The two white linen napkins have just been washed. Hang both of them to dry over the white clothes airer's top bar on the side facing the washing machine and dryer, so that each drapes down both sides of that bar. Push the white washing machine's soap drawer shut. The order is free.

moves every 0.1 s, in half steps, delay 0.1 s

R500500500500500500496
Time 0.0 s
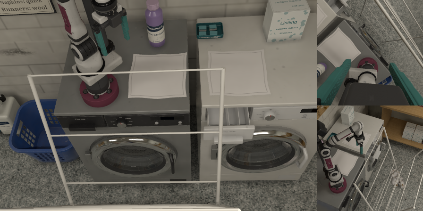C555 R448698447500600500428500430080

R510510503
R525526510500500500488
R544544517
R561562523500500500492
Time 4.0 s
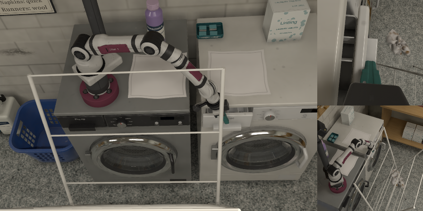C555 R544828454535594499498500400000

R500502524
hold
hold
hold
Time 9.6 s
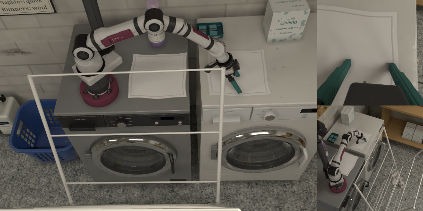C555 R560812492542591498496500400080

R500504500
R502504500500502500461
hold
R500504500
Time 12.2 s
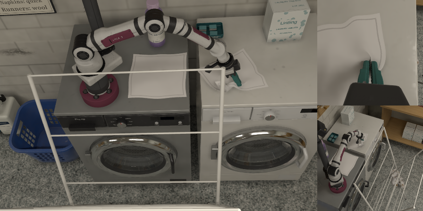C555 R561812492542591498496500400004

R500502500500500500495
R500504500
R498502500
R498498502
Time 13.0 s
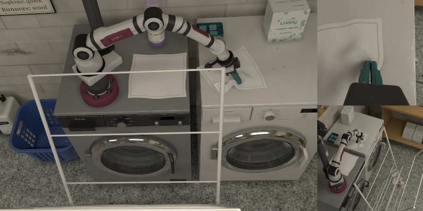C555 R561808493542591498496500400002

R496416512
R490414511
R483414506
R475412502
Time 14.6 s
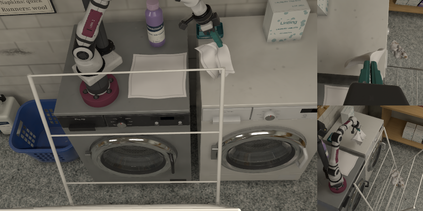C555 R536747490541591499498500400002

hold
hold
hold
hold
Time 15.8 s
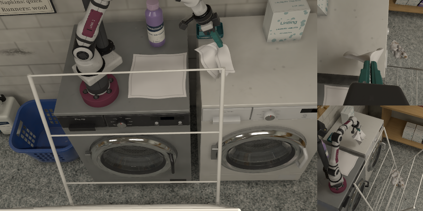C555 R536747489541591499498500400002

hold
hold
hold
hold
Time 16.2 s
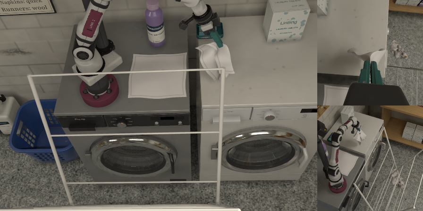C555 R536747489541591499498500400002

hold
hold
hold
hold
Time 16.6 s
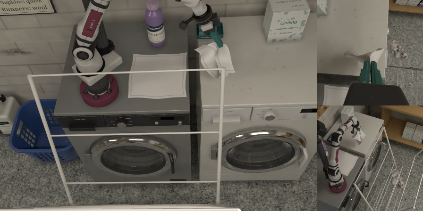C555 R536747489541591499498500400002

hold
hold
hold
hold
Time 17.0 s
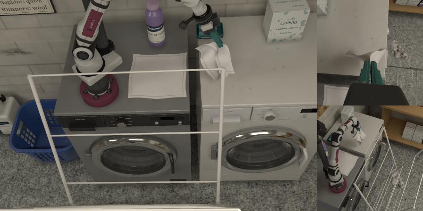C555 R536747489541591499498500400002

hold
hold
hold
hold
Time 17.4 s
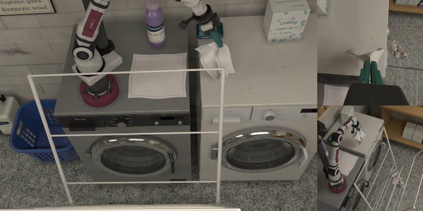C555 R536747489541591499498500400002

hold
hold
hold
hold
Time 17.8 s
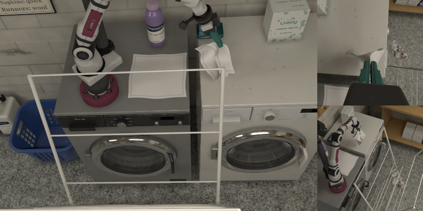C555 R536747489541591499498500400002

hold
hold
hold
hold
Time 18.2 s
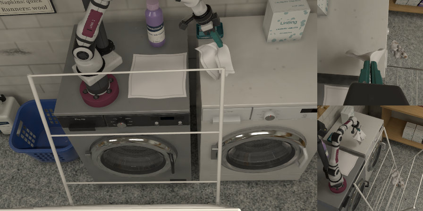C555 R536747489541591499498500400002

hold
hold
hold
hold
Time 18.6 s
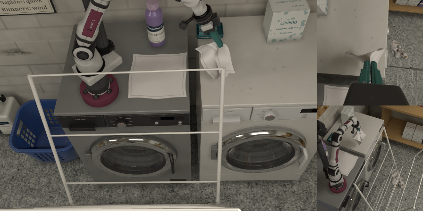C555 R536747489541591499498500400002

hold
hold
hold
hold
hold
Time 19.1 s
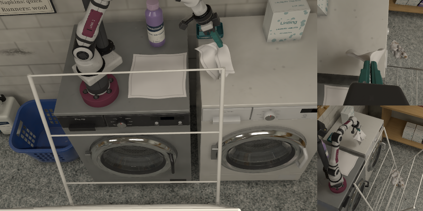C555 R536747489541591499498500400002

hold
hold
hold
hold
hold
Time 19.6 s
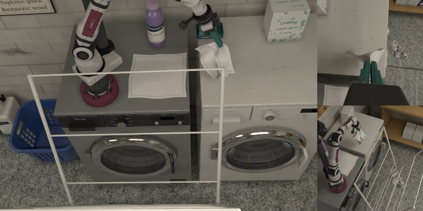C555 R536747489541591499498500400002

R498496500
R491480493498498500500
R480462483496498499500
R468438471492500501500
R459420463490500500500
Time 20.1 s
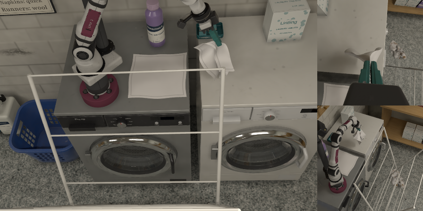C555 R534743488542591498499498400002

R455412461488500500500
R456410459486500502500
R456410459486502502500
R456410459488502502500
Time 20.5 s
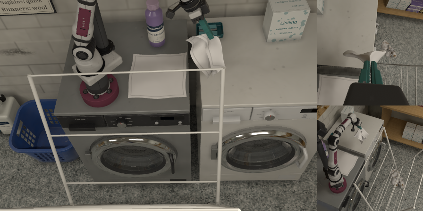C555 R525724479542590491499490401002

R454410459488500502500
R454410459486500502500
R456410459486500502500
R456410457488500502500
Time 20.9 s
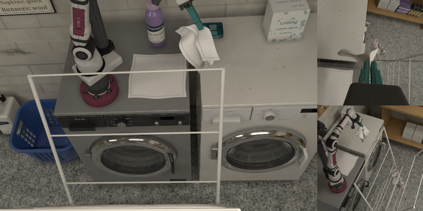C555 R515704470542589482499481402002

R456412455488500500500
R455418451488502500500
R456424441488502500500
R458432433488500500500
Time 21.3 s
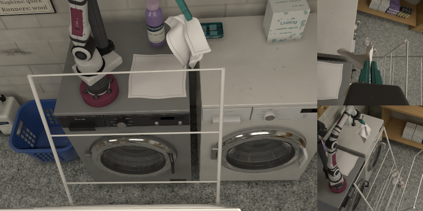C555 R505686461542587475499473404002

R461448423490500500500
R464464416
R469480410496502501500
R474492405
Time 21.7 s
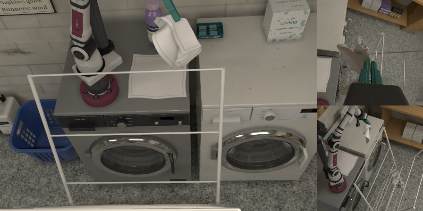C555 R496673442543586471500468405002

R476502405
R479510412
R486526431
R492542448
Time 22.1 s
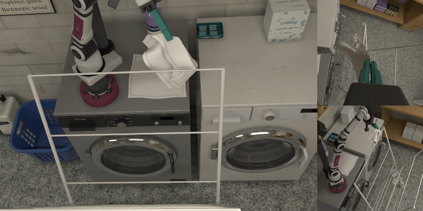C555 R491674425542586470499467405002

R496548459500500500500
R499550464504500501500
R499546464510502500500
R498544459514502500500
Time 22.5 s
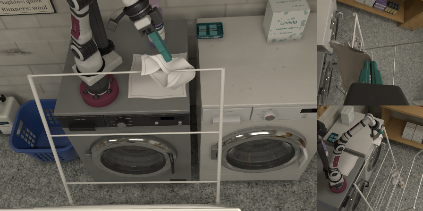C555 R491684415542586471500469405002

R500544462514500500500
R499548465510500500500
R498552471506500501500
R499554480
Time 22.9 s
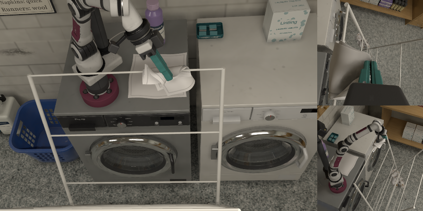C555 R490694407542588480499478402002

R500544486500500500500
R499532492
R499516496
R500504498
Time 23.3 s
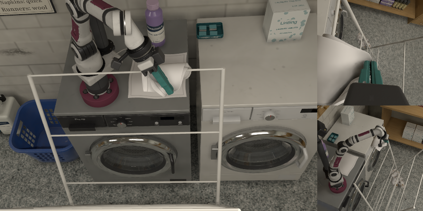C555 R490704404542589481499480402002

hold
R500500500
hold
hold
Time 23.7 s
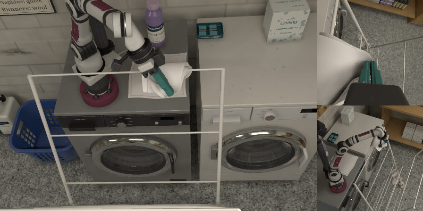C555 R490704403542589481499480402002

hold
hold
hold
hold
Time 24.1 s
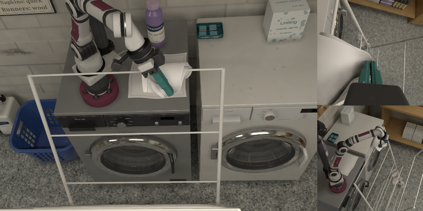C555 R490704403542589481499480402002

hold
hold
hold
hold
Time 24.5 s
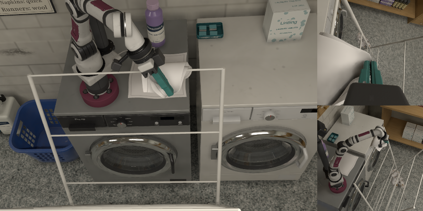C555 R490704403542589481499480402002

hold
hold
hold
hold
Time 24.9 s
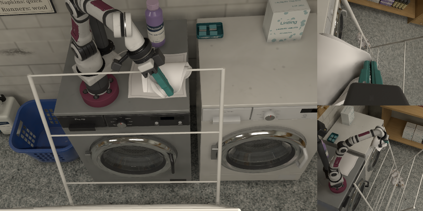C555 R490704403542589481499480402002

hold
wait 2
R499516506510500500500
R498532512518502501500
R500536516514502500500
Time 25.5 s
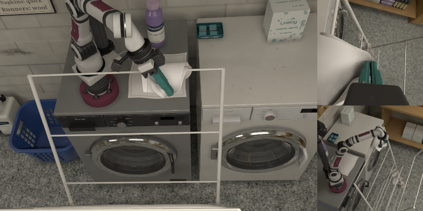C555 R490706404542589484499482402002

R500534516508500499500
R499520510
R499506504
hold
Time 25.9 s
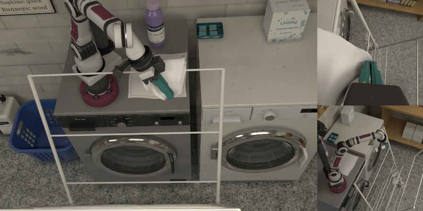C555 R490712407542590490498489401002

hold
hold
R500500500500500500537
hold
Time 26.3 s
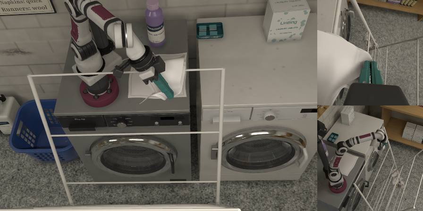C555 R490712407542590490499490401002

hold
hold
hold
hold
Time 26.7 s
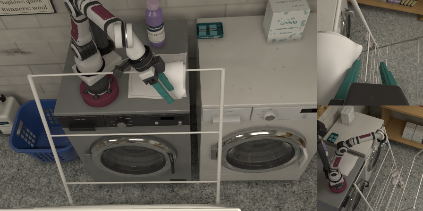C555 R490712407542590490499490401039

R500492500
R500474502496500501500
R501454506492500501504
R501432508490500500500
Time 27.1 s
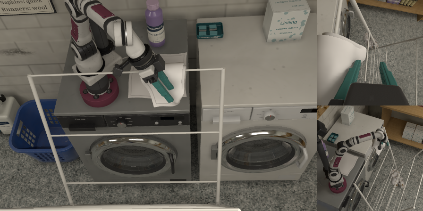C555 R490708407542590488499487401039

R500420512488500500507
R499418520488500500500
R494428538490500500513
R488448567492498501500
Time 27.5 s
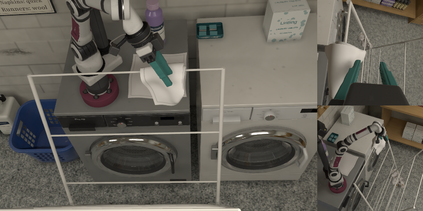C555 R490693410541589481498480402041

R483470588496498499506
R477486600500500500500
R476500604502500502506
R476512604
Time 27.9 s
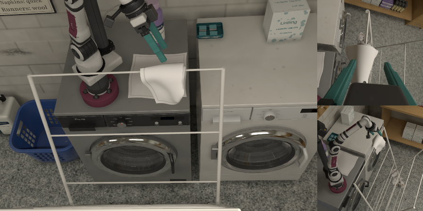C555 R486686430541588477498475403064

R477524602505500505504
R477542598509500509500
R481558588510500514503
R484572579510500516500
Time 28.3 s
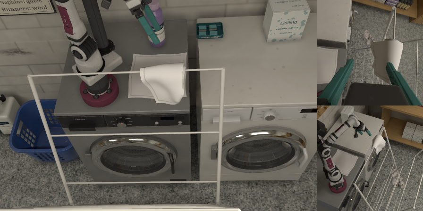C555 R481692451538590479499477403071

R485582571512502516500
R486590567512502516500
R487592561511500518503
R487592561513500518500
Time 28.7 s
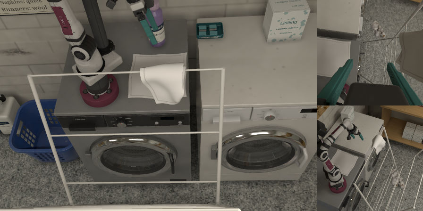C555 R478708465528594483499483402071

R487592561513502518500
R487592561512502516500
R489592557512502516504
R490594553512502516500
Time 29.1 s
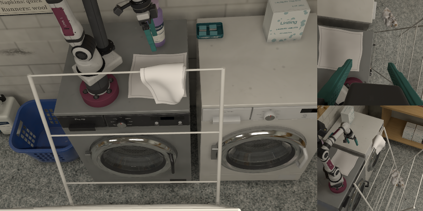C555 R475728477516598490500490401074

R489596549510502514500
R489598543508500511500
R492600537509500509500
R493602531507502507500
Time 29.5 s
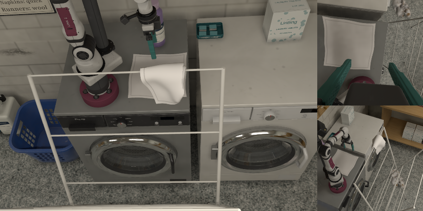C555 R473752489504600496499496400078

R494604525505502505500
R495604517505500505500
R496604512
R497604506
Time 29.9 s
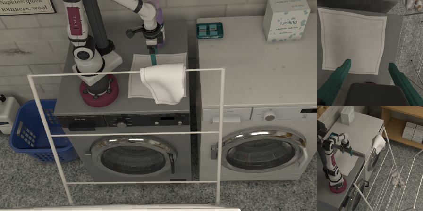C555 R472771493500600499499499400078

R497594504
R498574502
R500548500
R500522500
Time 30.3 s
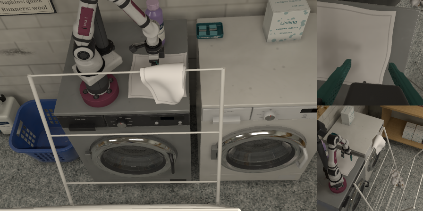C555 R471792494499600500499500400078

hold
hold
hold
R500514498
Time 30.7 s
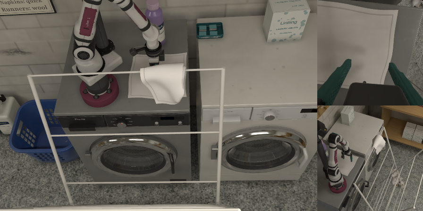C555 R471794494500600500499500400078

R499532496500502500500
R497550495500504500500
R497560495
R497560495500502498500
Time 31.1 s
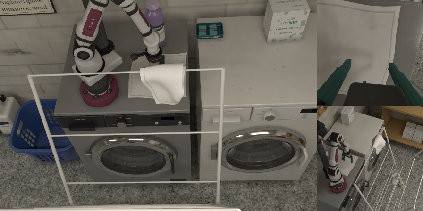C555 R471803494499600500497500400078

R496550497500504498500
R498532500
R498516500500500500500
R500506500
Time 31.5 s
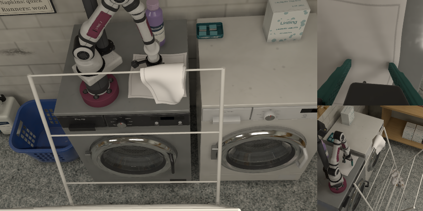C555 R470812493500600500495500400078

hold
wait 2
R500502500
hold
R500502500
